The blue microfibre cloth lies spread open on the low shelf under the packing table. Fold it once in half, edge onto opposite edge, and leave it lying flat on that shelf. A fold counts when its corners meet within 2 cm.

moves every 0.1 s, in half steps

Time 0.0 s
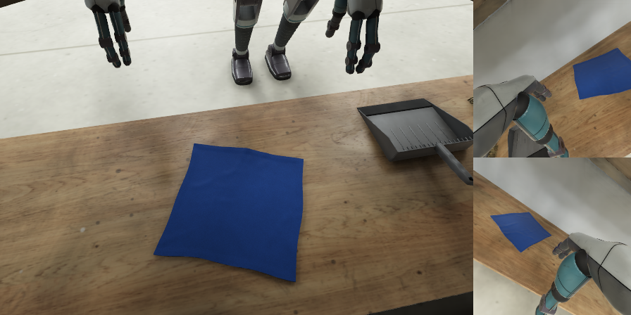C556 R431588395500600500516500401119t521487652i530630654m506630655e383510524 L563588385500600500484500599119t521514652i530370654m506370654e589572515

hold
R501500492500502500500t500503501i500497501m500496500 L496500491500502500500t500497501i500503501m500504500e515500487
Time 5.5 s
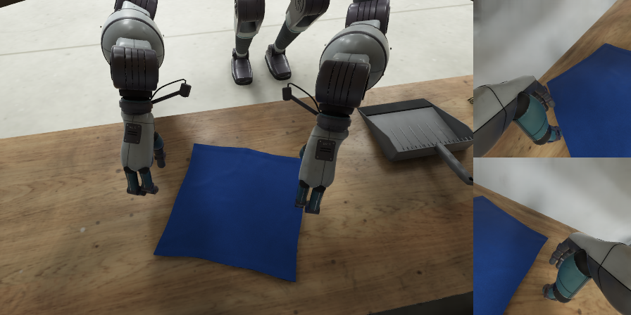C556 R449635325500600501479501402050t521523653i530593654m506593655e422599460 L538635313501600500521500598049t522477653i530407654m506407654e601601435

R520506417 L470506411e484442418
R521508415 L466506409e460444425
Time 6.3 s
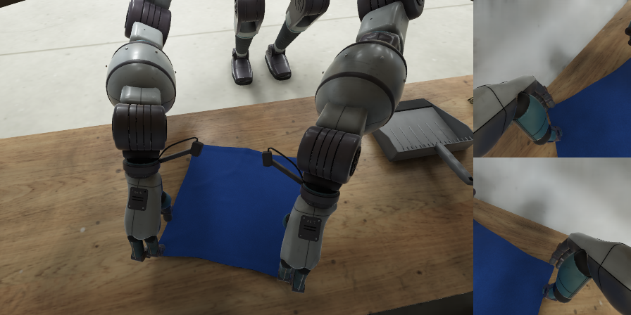C556 R456641292500600500479500402050t521523653i530593654m506593655e438596430 L525641278501600501521499598049t522477653i530407654m506407654e588568401

R508532470 L488526465e452450470
R501526484 L492526481e464470484
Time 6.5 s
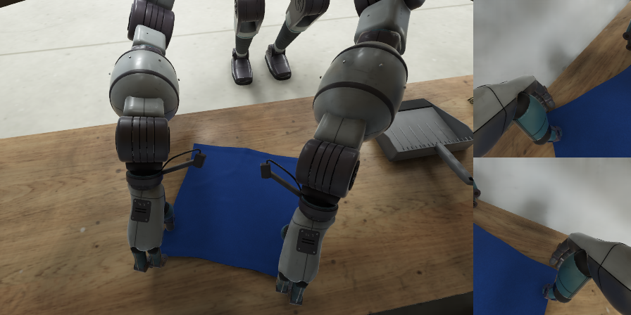C556 R457644288500600500479500402050t521523653i530593654m506593655e441596427 L524644274500600501521499598049t522477653i530407654m506407654e583562398

R500520493 L496520491e477482492
R500514497 L499514496e489492495
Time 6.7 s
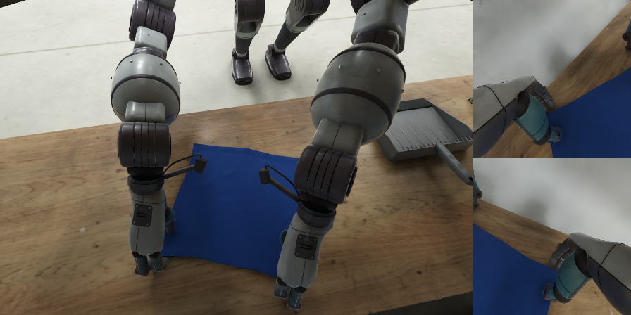C556 R457645287500600500479500402051t521522653i530593654m506593655e441596426 L524645273499600501521500598050t522478653i530407654m506407654e580560396

R500518500 L500516497e496496498
R500518500 Lt500499500
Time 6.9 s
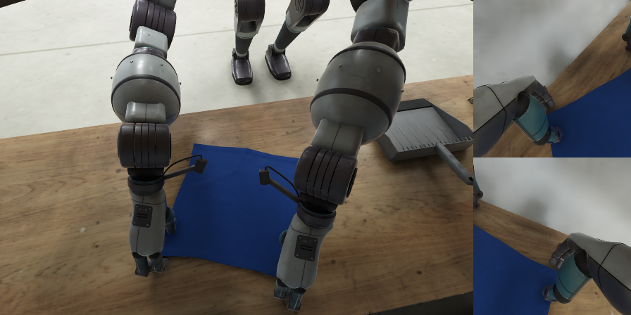C556 R457646287500600500479500402052t521521653i530593654m506593655e442596426 L524645273499600500521500598051t521479653i530407654m506407654e579559396

Rt501503500
Lt500498500
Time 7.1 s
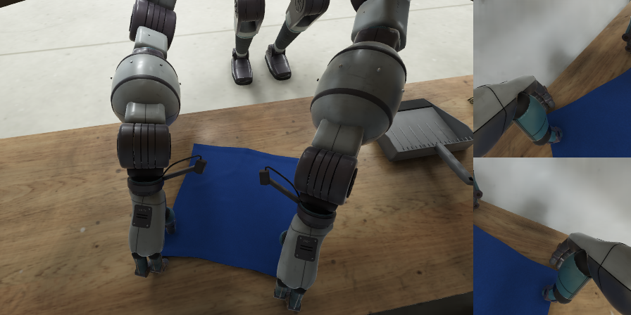C556 R457646287500600500479500402053t521520653i530593654m506593655e442596425 L524646273499600501521499598051t521479653i530407654m506407654e579559396

Rt501504500
R500516503i500499500m500498499 L501514502t500497500i500501500m500501500
R500512503t500506500i500496500m500496499 L501510502t500494500i500504500m500504500
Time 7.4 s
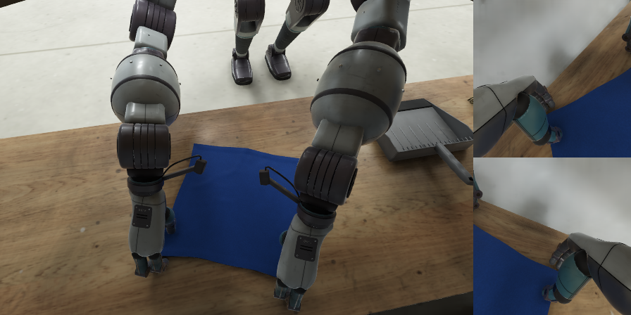C556 R457646287500600500479500402052t521521653i530593654m506593655e442596425 L524646273499600501521499598051t521478653i530407654m506407654e579559396

R498508501m500495499 L501506502t500496500i500502500m500501500e513500501
R498508501t500501500i500496500m500496500 L502504499t500499500m500501500
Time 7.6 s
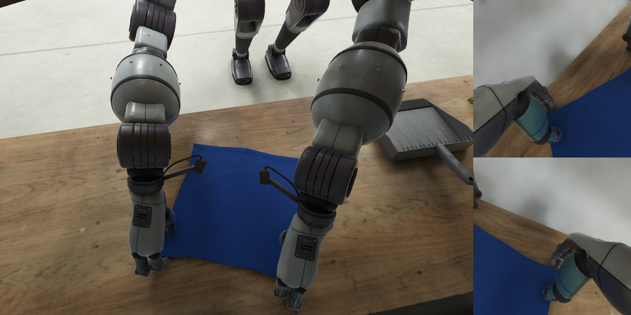C556 R457645287500600500479500402047t521522653i530590654m506590654e442595425 L524645273499600501521499598047t521477653i530410654m506410654e580559396

Ri500496500m500496500 Li500502500m500503500
Ri500496500m500497500 Li500505500m500505500
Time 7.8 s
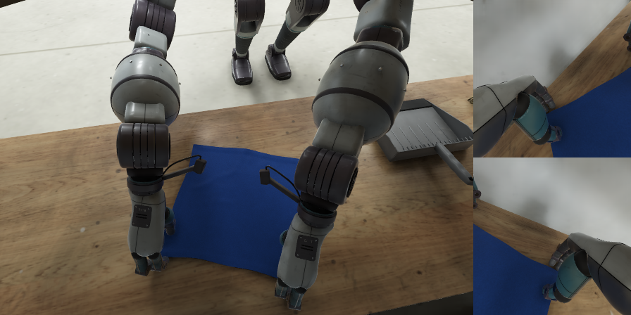C556 R457645287500600500479500402045t521523653i530588654m506587654e442595426 L524645273499600501521500598046t521477653i530410654m506410654e580558395

Rt500501500i500501500m500501500 Lm500505500
Rt501507500i500499500m500499500 Lt500496500i500501500m500500499
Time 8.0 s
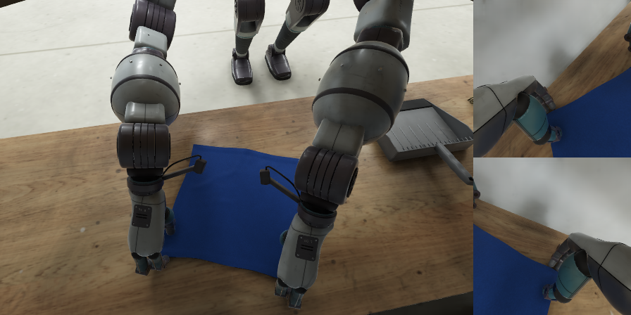C556 R457645287500600500479500402043t521523653i530587654m506586654e442595426 L524645273499600500521500598043t521477653i530414654m506414654e581558395

Rt501511499i500496500m500498500 Lt500491499i500502499m500501499
Rt501513498i500493499m500496499 Lt501486498i500505499m500502499
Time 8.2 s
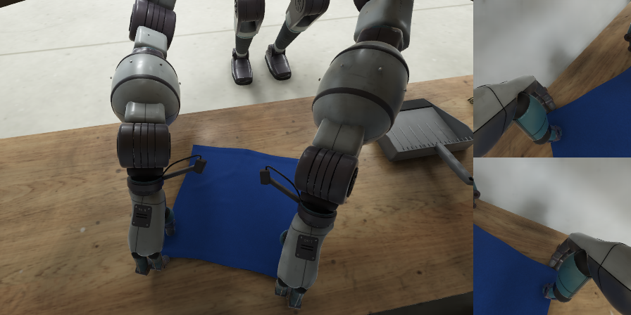C556 R457645287500600500479500402039t522526653i530586654m506586654e442595426 L524645273499600500521500598040t522475653i530414654m506413654e581558395

Rt501512498i500493499m500496499 Lt501487498i500506499m500503500
Rt500509499i500495499m500496500 Lt500491498i500505499m500504499
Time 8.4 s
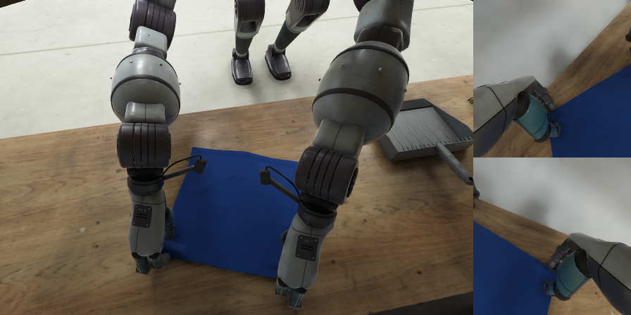C556 R457646287500600500479500402028t522533652i530581654m506583653e442595426 L524646273499600500521500598029t522466652i530418654m506415653e581558396

Ri500496499m500497500 L498504501t500494499i500504499m500504500
Rt500505500i500497500m500497500 Lt500495500i500504500
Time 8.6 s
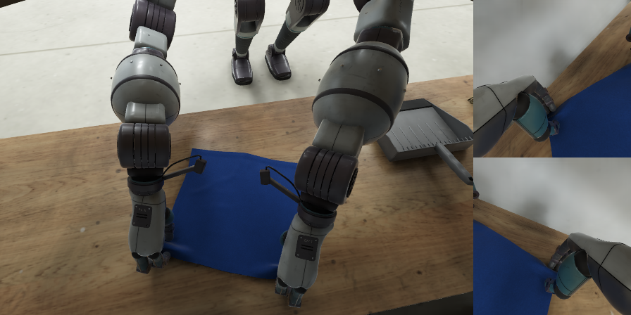C556 R457646287500600500479500402022t522537652i530578653m506581654e442595426 L524646273499600500521500598022t522462651i530421653m506418653e581558396

Rt500505500i500497500m500496500 Lm500502500
Rt500505499i500497500 Lt500496500i500503500m500503500
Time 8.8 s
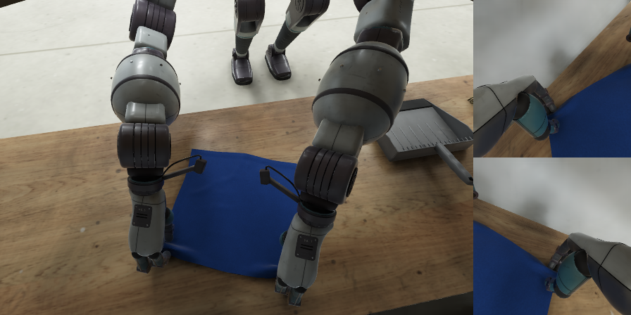C556 R457646287500600499479500402018t522539652i530577653m506579653e442595426 L524646273499600500521500598018t522460651i530423653m506419653e581559396

Rt500505499i500496500m500496500 Lt500496499i500504499m500504500
Rt500505499i500496499m500496499 Lt500496499m500504500
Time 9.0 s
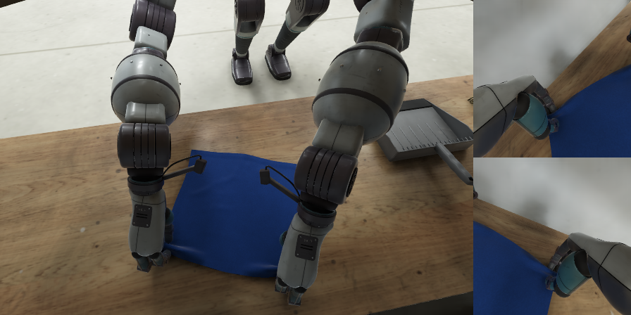C556 R457646287500600499479499402013t522542651i530575653m506577654e441596426 L524646273499600500521500598015t522458651i530425653m506422653e581559396

Lt500496499i500503500m500503500
Rt500504500i500497500m500497500 Li500502500m500502500
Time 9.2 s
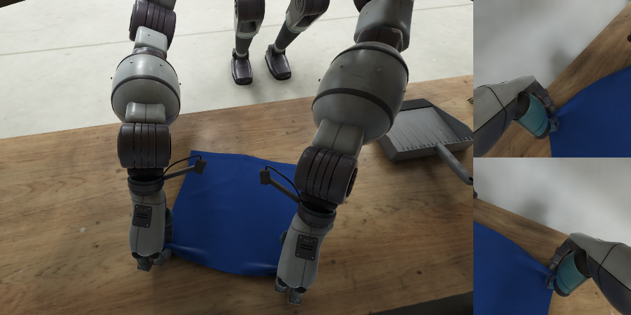C556 R457646287500600499479499402008t522544651i530572652m506574653e442596426 L524646273499600500521500598010t522456651i530427653m506424653e581559396

Ri500498500 Lt500497500i500502500m500502500
Rt500503499i500497500m500498500 Lt500497500i500503500m500502500
R500500503t500504499i500496499m500497499 L500496500t500497500m500502500
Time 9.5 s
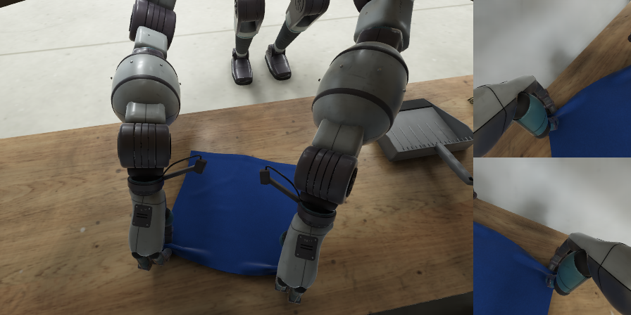C556 R457646287500600499479499402006t522545651i530571653m506573653e442596426 L524646273499600500521500598008t522455651i530427653m506426653e581559396

R501488504t500504499 L500486503t500496499i500504499m500502499e527496496
R502470510m500498500 L503468508t500496499i500504499m500503500e552488490
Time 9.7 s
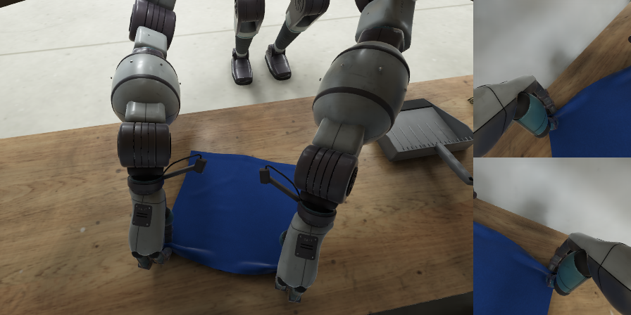C556 R457645287500600500479500402004t522546651i530571653m506571653e441596426 L524645273499600500521500598007t522454651i530428653m506427653e583558395

R505450518t500504499 L507446517t500496499e577480488
R506436530i500496499m500499500 L510432532500500500500i500504499e596484494
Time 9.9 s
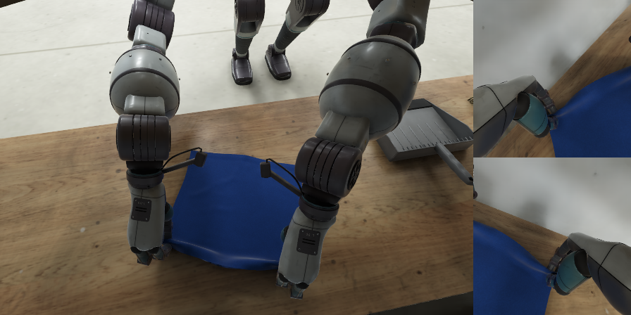C556 R458640289500600499479499402004t522546651i530571653m506570653e440596428 L524640274500600500521500598005t522454651i530428653m506428653e591557394

R510428546 L513424550t500496499i500505499e607492503
R513432564t500504499m500498500 L515428567t500496499m500502499e608500512
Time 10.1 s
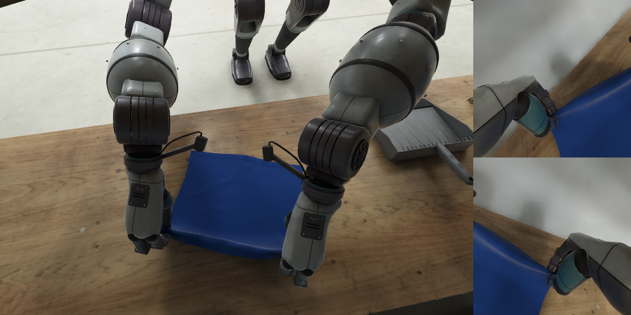C556 R459633293500600499479499402004t522546651i530570653m506570653e437596430 L526632279500600499520501598004t522453651i530429654m506429653e602556394

R518442578t500505499 L517440581t501495499e604504520
R516460582 L520458584i500505498
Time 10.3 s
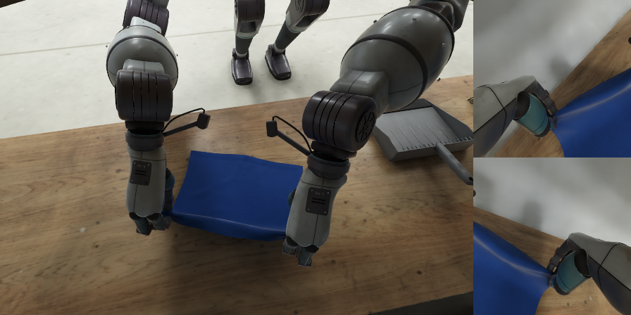C556 R460626301500600498479498402003t522546651i530570653m506569653e434597436 L527625287500600498521502598003t522453651i530429654m506429653e613556396

R514480573i500495499 L520478577
R512492552t500505499 L515492556
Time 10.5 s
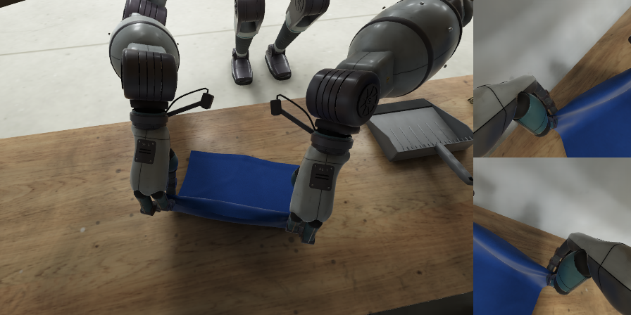C556 R462624309500600498479498402003t522546651i530571653m506569653e432599441 L529622295499600498521502598003t522453651i530429654m506430653e621558399

R507500527m500498500 L507498527
Rt500506498i500494498
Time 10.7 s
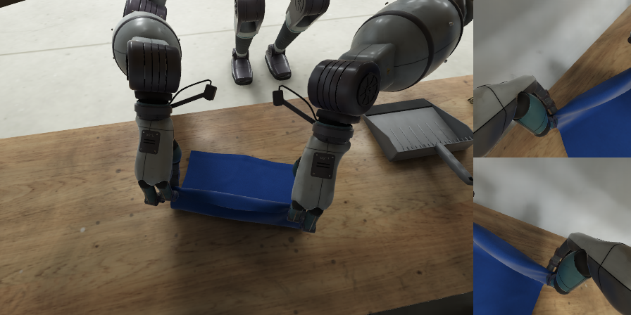C556 R463623312500600499479499402003t522546652i530570654m506569653e431599444 L530622298499600499521501598003t522453651i530429654m506430653e623559400

hold
Rt500507498m500498499
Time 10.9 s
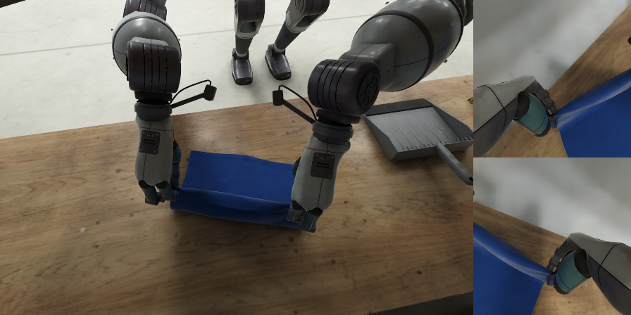C556 R463624312500600499479499402002t522546651i530570654m506568654e431599443 L530622299499600500521501598003t522453651i530429654m506430653e623559400

L501500502
R500500500
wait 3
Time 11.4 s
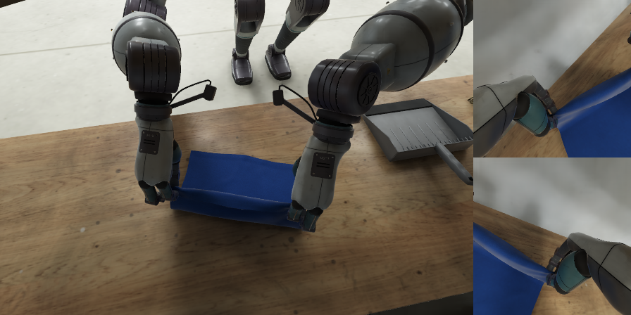C556 R463623312500600499479499402002t522547652i530570654m506568653e431599443 L530622299500600500521500598003t522453651i530429654m506430653e623559400

hold
R505502521 L503502522
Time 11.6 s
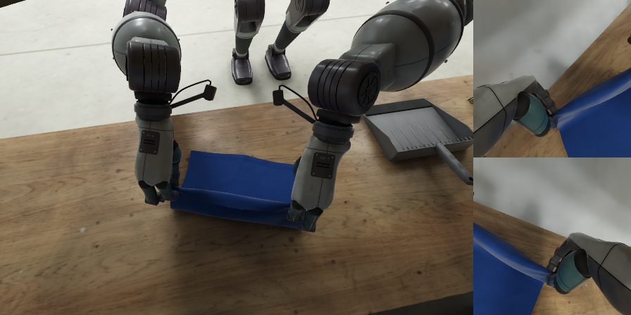C556 R463623312500600499479499402002t522547652i530570654m506568653e431599443 L530622299500600500521500598003t522452651i530429654m506430653e623559400

R510508542 L508506546e531510517
R515516563500498500500 L514516568500498500500e547518528
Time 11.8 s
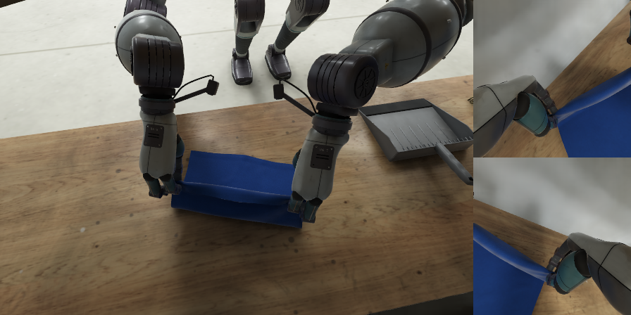C556 R464624318500600499480499402002t522547652i530570654m506568653e431600447 L531623305500600499521501598003t522452651i530429654m506430653e627560402

R516526572 L516528579e550526536
R517538576i499493498 L517544583e544534542
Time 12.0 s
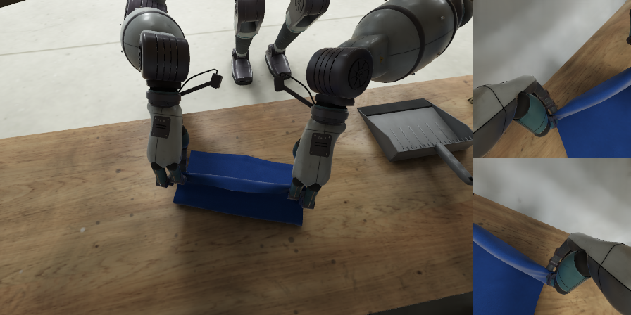C556 R466627325500600499480499402002t522547652i530570654m506568653e430602454 L533626313500600499520501598003t522452651i530429654m506430653e632562406

R515548570 L513552578e537536542
R512552560502498499500 L511554565502498499500e526532538
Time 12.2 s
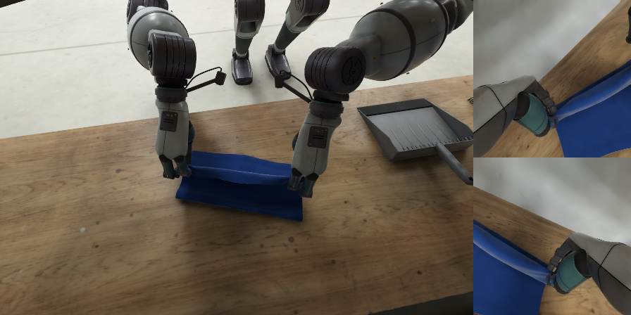C556 R467632332500600499480499402002t522547652i530570654m506568653e429603461 L534632321499600499520501598003t522452651i530429654m506430653e636566410

R509552548 L509554555e519530533
R506544533 L508544539e511522526
